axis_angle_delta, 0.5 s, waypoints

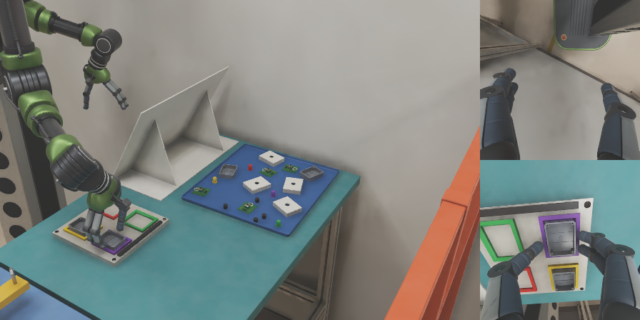R 331 -427 902, 1 -2 -100, -42 -91 2, 53, tips 0 -35 145, 12 36 147, -12 35 146. L 99 219 945, 12 -1 -99, -99 9 -12, 126, tips 0 75 145, 12 -74 147, -12 -74 147. Base. Camera 754 -1384 1695, -9 86 -50, 99 11 1

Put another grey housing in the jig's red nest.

right position: 8.5 3.3 5.6; rotation: 0.01 0.00 1.00 13.4; gripper: 5.3; thumb: 0.0 -0.1 0.1; index: 0.0 0.0 0.0; middle: 0.0 0.1 0.0
left position: 0.0 0.0 0.0
base: 0.0 0.0 0.0
